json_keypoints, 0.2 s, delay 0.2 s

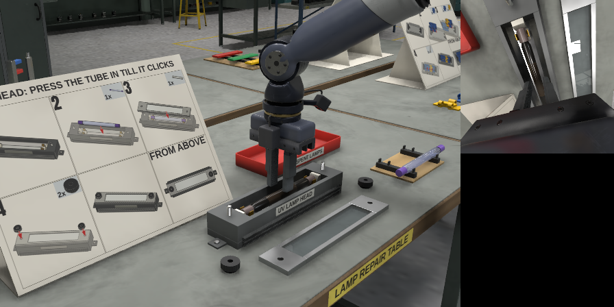R 520 -178 911, 0 0 -100, -76 65 0, 25. Base. Camera 548 700 1316, 7 -93 -37, -100 -7 0
{"arm": {"points": [520.0, -178.2, 1031.0, 537.3, -192.6, 911.0, 502.8, -163.2, 911.0]}, "base": [0.0, 0.0, 0.000]}

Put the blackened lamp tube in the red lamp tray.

{"arm": {"points": [518.3, -176.8, 1022.2, 535.6, -191.3, 902.2, 501.1, -161.9, 902.2]}, "base": [0.1, 0.0, 0.000]}
